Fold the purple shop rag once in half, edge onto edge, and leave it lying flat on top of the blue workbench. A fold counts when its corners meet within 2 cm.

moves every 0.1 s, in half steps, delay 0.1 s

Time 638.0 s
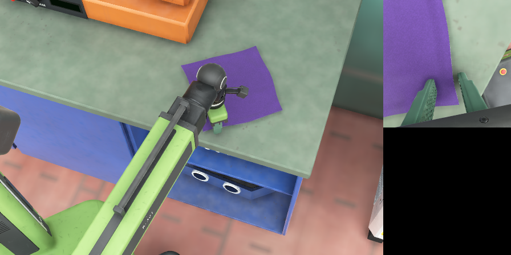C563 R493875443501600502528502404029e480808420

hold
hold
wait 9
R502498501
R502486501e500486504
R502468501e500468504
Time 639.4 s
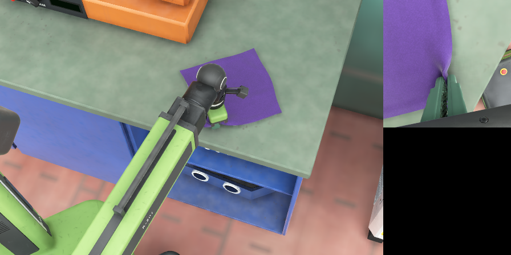C563 R493875443501600502528502404005e480808420

R500452500e501452503
R500444500e499446502
R500452500e499452502
R500468500e499468502
hold
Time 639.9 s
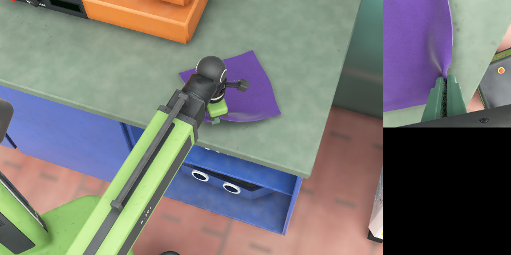C563 R493866443501600502528502404004e480800420

hold
hold
hold
R504500515497518501500
R508500532495538502500
R513500556497570503500
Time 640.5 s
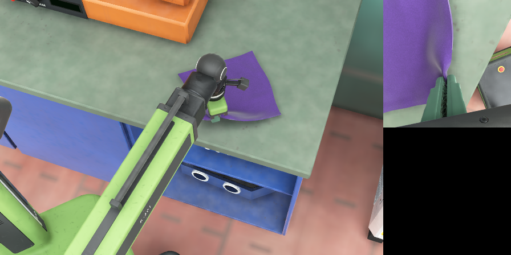C563 R493865444500600501524501403004e480798420

R515500576497584501500
R513500597500548500500
R506500612501494498500
R490500620503440499500
R471500618502412501500
